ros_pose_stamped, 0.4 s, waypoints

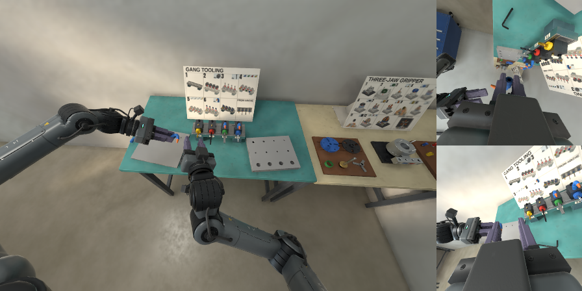R 461 169 1159, 81 49 -31, 32 -83 -46, 39. L 498 294 1093, 27 -80 -54, 95 31 1, 16. Base. Head 15 60. Camera 225 17 1591, 49 13 -86, 26 -97 0
right_pose: {position: {x: 0.4607, y: 0.1694, z: 1.1590}, orientation: {x: -0.810, y: -0.014, z: -0.507, w: 0.294}}
right_gripper: {position: 0.0390}
left_pose: {position: {x: 0.4979, y: 0.2939, z: 1.0925}, orientation: {x: 0.516, y: 0.709, z: -0.278, w: 0.393}}
left_gripper: {position: 0.0160}
base: {forward: 0.0000, left: 0.0000, turn_left: 0.000}
head: {pan: 0.260, tilt: 1.039}

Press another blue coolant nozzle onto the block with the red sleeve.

right_pose: {position: {x: 0.4552, y: 0.1940, z: 1.1629}, orientation: {x: -0.792, y: -0.001, z: -0.515, w: 0.328}}
right_gripper: {position: 0.0387}
left_pose: {position: {x: 0.4974, y: 0.2477, z: 1.1314}, orientation: {x: 0.594, y: 0.570, z: -0.292, w: 0.487}}
left_gripper: {position: 0.0000}
base: {forward: 0.0000, left: -0.0001, turn_left: 0.000}
